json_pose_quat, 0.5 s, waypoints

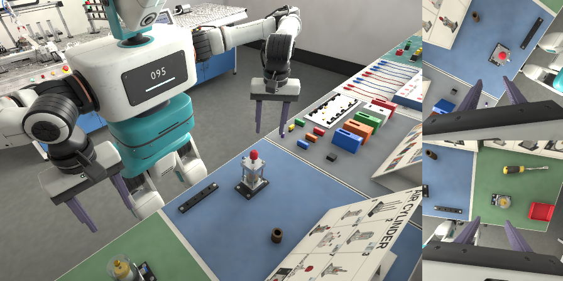R 304 -288 234, 0 0 -100, -8 -100 0, 71. L 381 215 210, -1 1 -100, -83 -55 0, 60. Base. Camera 696 -318 684, -57 51 -65, 71 70 -7
{"right": {"position": [0.304, -0.288, 0.234], "rotation": [0.000, -0.999, 0.042, 0.000], "gripper": 0.071}, "left": {"position": [0.381, 0.215, 0.210], "rotation": [0.000, -0.882, 0.472, 0.005], "gripper": 0.060}, "base": [0.000, 0.000, 0.000]}

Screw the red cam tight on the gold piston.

{"done": true}
